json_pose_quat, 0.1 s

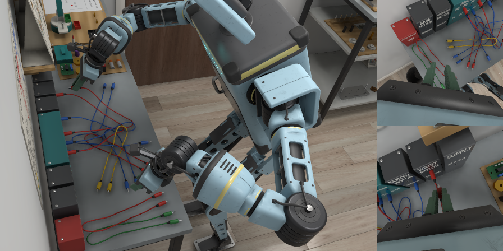R 561 -229 107, 50 -8 -86, -16 -99 0, 10. L 470 277 182, 36 -33 -87, -67 -74 0, 23. Base. Camera 668 898 1110, -32 -62 -72, -94 33 13
{"right": {"position": [0.561, -0.229, 0.107], "rotation": [0.019, 0.962, -0.080, 0.261], "gripper": 0.010}, "left": {"position": [0.470, 0.277, 0.182], "rotation": [0.090, 0.902, -0.351, 0.237], "gripper": 0.023}, "base": [0.000, 0.000, 0.000]}

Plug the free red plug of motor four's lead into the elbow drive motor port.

{"right": {"position": [0.561, -0.183, 0.119], "rotation": [0.012, 0.964, -0.039, 0.262], "gripper": 0.000}, "left": {"position": [0.470, 0.277, 0.181]}}
